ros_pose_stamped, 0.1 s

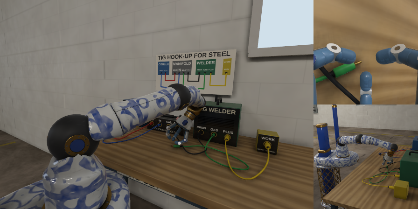R 567 -97 901, -36 45 -82, 42 86 29, 31, tips 0 -23 133, 20 12 132, -20 12 132. Base. Camera -198 -313 1216, 92 37 -15, 38 -93 2
pose: {position: {x: 0.5667, y: -0.0972, z: 0.9013}, orientation: {x: -0.174, y: -0.937, z: -0.196, w: 0.231}}
gripper: {position: 0.0312}
thumb: {thumb_x: 0.0000, thumb_y: -0.0235, thumb_z: 0.1327}
index: {index_x: 0.0205, index_y: 0.0119, index_z: 0.1324}
middle: {middle_x: -0.0203, middle_y: 0.0121, middle_z: 0.1322}
base: {forward: 0.0000, left: 0.0000, turn_left: 0.000}

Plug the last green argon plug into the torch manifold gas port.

pose: {position: {x: 0.5648, y: -0.0970, z: 0.8971}, orientation: {x: -0.175, y: -0.937, z: -0.196, w: 0.231}}
index: {index_x: 0.0210, index_y: 0.0119, index_z: 0.1321}
middle: {middle_x: -0.0210, middle_y: 0.0117, middle_z: 0.1322}
